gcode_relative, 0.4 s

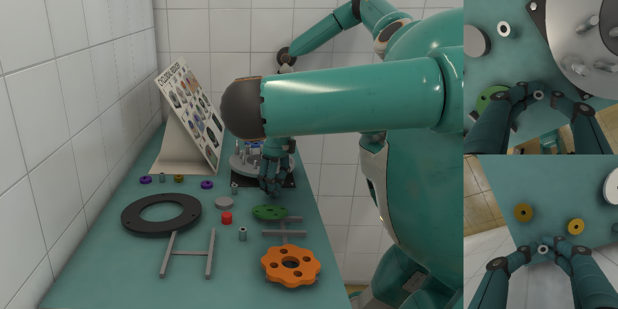R 335 -608 24, 7 -1 -100, 99 -11 7, 5, tips 0 -12 145, 12 10 147, -12 11 146. L 334 -61 24, 4 6 -100, -52 -85 -7, 5, tips 0 12 145, 12 -9 147, -12 -11 146. Base. Camera 325 733 452, 13 -91 -39, -99 -14 0

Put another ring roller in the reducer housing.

T1 G91 G1 X0.0 Y0.0 Z0.0 A0.0 B0.0 C0.0 S0.0
T2 G91 G1 X0.2 Y-0.9 Z40.5 A0.0 B0.0 C-0.5 S0.0
